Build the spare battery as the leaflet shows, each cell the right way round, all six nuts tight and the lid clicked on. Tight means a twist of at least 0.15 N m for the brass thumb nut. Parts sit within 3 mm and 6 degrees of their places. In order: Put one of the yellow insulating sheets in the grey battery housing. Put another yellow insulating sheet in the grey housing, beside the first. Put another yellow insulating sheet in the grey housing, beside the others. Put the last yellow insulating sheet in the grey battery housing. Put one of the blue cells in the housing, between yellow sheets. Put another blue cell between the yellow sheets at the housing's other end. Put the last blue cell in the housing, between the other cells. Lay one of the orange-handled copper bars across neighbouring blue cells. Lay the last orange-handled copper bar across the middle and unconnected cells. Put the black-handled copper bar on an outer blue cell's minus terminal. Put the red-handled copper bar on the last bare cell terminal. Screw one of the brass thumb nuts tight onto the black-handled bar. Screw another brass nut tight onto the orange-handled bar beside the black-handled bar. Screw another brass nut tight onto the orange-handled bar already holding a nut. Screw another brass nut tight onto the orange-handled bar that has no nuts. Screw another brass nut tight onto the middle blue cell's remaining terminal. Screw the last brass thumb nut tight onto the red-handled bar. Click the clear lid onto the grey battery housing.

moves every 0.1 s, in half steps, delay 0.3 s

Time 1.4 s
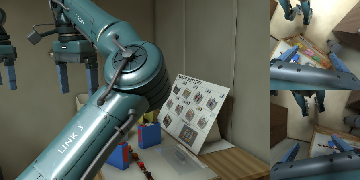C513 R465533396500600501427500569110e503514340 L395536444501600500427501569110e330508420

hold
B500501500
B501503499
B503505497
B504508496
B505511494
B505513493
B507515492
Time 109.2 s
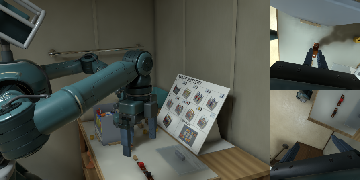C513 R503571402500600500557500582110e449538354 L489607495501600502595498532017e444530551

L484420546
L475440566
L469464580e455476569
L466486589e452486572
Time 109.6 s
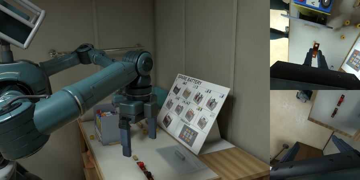C513 R503571402500600500557500582110e449538354 L488587499501600502595498533017e438519557

L466500592e448498573
L466508592e447504569
L463510591e444508566
L466510589e444510560
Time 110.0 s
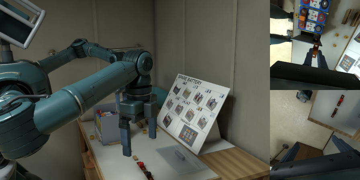C513 R503571402500600500557500582110e449538354 L482580515501600502594498533017e430516570

L469512580e448512550
L480516553
L490518527501500501500
L497514508
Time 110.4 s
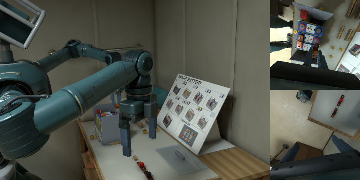C513 R503571402500600500557500582110e449538354 L474582535501600502594499533017e418518584

L500508503
hold
hold
L500500500
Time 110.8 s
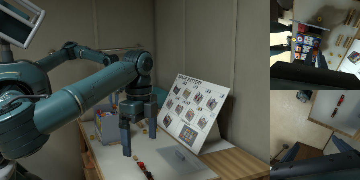C513 R503571402500600500557500582110e449538354 L471586543500600502595499533017e413520589

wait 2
L500506500
L500512500
L500514500
L500512500
L500514500
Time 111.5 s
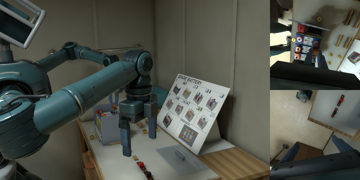C513 R503571402500600500557500582110e449538354 L471587543500600502595499533017e413521589

L500514500
L500514500
L500512500
L500508500
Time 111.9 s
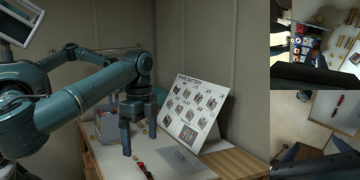C513 R503571402500600500557500582110e449538354 L471590543500600502595499533017e414522590

hold
hold
L500502500500500500515
L500502500500500500511
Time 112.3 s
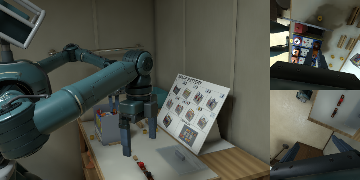C513 R503571402500600500557500582110e449538354 L471592543500600502595499533017e414523590

hold
hold
hold
hold
L500484500
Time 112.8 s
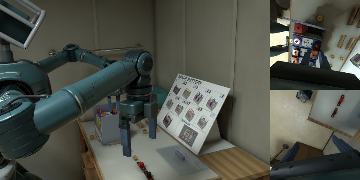C513 R503571402500600500557500582110e449538354 L471592543500600502595499533028e414523590

L500468506
R500498508500504500500 L493454527e472480511
R503500520500510500460 L484448549e456482521
R505522540500518500460 L478460572e443492530
R508550557500526500460 L473478587497500500500e437508536
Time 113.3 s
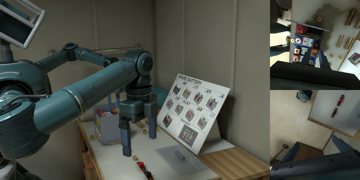C513 R503571403500600500558500581110e449538354 L471586546500600502595499533028e411520591

R508566565500530500460 L472486592e436514535
R508570568501532499460 L471486593e439514529
R508572568501532499460 L471486593e442514523
R509570569501532499460 L471488593e446514519
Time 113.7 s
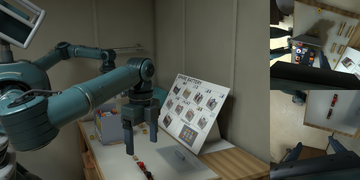C513 R505580414500600500572500570079e455535358 L465579563500600501594499533028e398521598

R509570569501532499500 L472486594e450512515
R509570569503532500500e549494550 L471486593
R508568565501530501500 L472486592
R508564560500526500500 L472486592500500500500
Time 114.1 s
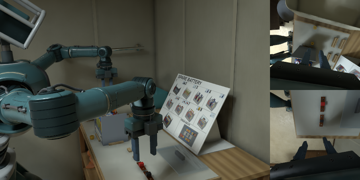C513 R507595429501600500587500550043e465534367 L458576584500600500595500533028e385524602

R504550538501518499500 L472488589
R503534517 L474488582
R501518504501502499500 L479490562
R500508503500502500500 L487494541
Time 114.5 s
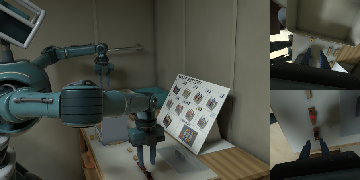C513 R508608441500600500594500533030e473534376 L453573602500600500595500533028e378527604

L496498518
L500498506
hold
R500500500 L500500500
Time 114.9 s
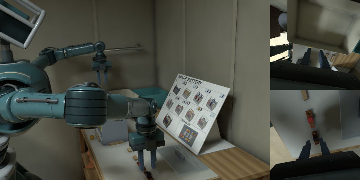C513 R509612442501600500595499531030e474536378 L449571614500600500595500533028e375529605

hold
hold
R503512497
R504522496
R504526499499500499500
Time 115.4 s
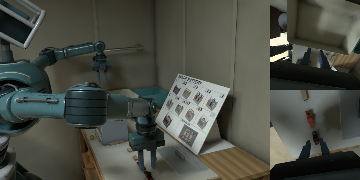C513 R509612442501600500595499531030e474536378 L449571614500600500595500533028e375529605

R500526500
R499516501
R500504500
hold
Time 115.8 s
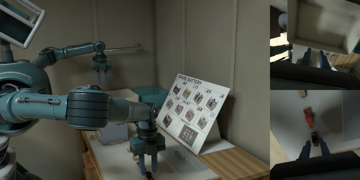C513 R509617442501600500595499531030e475538379 L449571614500600500595500533028e375529605

R500500500500500500469
R500500500
hold
hold
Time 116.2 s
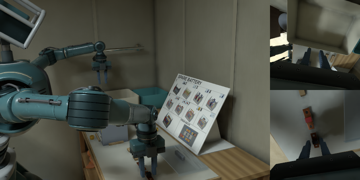C513 R509618442501600500595499531029e475538379 L449571614500600500595500533028e375529605

hold
hold
R500484503
R497468511
R487460538501498499500e508480517
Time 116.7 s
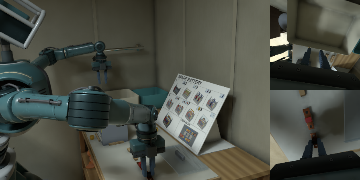C513 R509618442501600500595499531016e475538379 L449571614500600500595500533028e375529605

R477458565e521474541
R471458579e525472551
R469458583
R468458584501498501500
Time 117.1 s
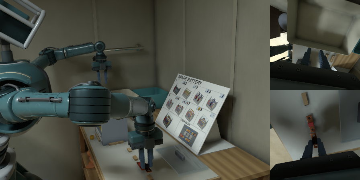C513 R507611448502600500595498532016e476536380 L449571614500600500595500533028e375529605

R469458586
R469458586
R469458586500498500500
R469458583e509470578
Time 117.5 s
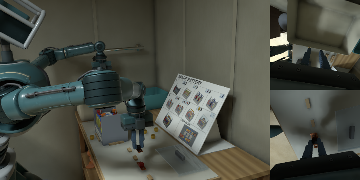C513 R499600469501600500595499532016e483529397 L449571614500600500595500533028e375529605

R469458583
R469456586
R469458586500498500500
R469458586
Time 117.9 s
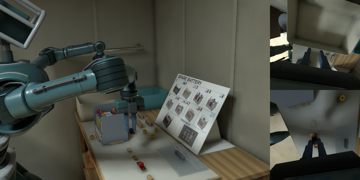C513 R492591488502600500594499533016e485523414 L449571614500600500595500533028e375529605

R471458584
R469460586501498501500
R469468583
R472500575
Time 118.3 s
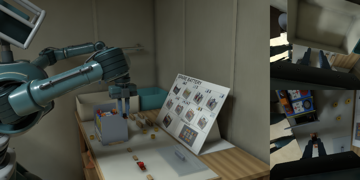C513 R485581507501600500594499534016e483519432 L449571614500600500595500533028e375529605

R477532562
R488542537e492516538
R496534513
R499518501
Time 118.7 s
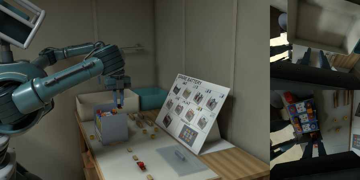C513 R479581523501600500594499535016e479520448 L449571614500600500595500533028e375529605

R500510500
hold
hold
hold
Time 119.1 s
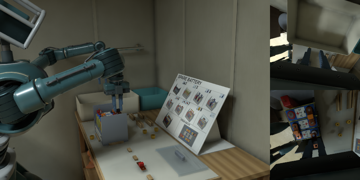C513 R478586525501600500594499535016e479522450 L449571614500600500595500533028e375529605

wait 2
R501506499
R503512497499498499500
R501514499
R500512500
R500512500
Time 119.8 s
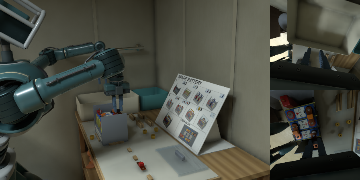C513 R478586525501600500594499535016e479522450 L449571614500600500595500533028e375529605

R500514500
R500514500
R500512500
R500508500
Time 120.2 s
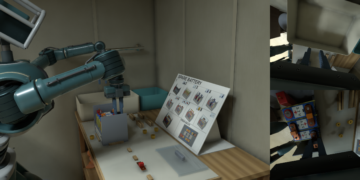C513 R479590525502600500593499536016e480524450 L449571614500600500595500533028e375529605

hold
hold
R500502500500500500514
R500502500500500500511
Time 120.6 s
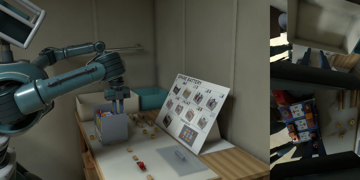C513 R479592525502600500593498536016e480525450 L449571614500600500595500533028e375529605

R500500500
hold
hold
hold
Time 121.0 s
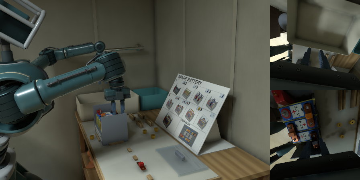C513 R479592525502600500593498536027e480525450 L449571614500600500595500533028e375529605

R500484500
R501464496
R509448477
R518446455500500500505
R526478432
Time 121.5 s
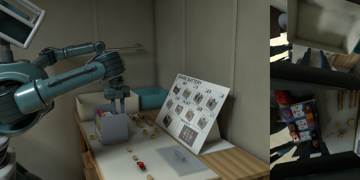C513 R479588524502600500593498536027e480523450 L449571614500600500595500533028e375529605

R531516417
R532538410499502501497
R532544410e514512417
R532544413500500500500
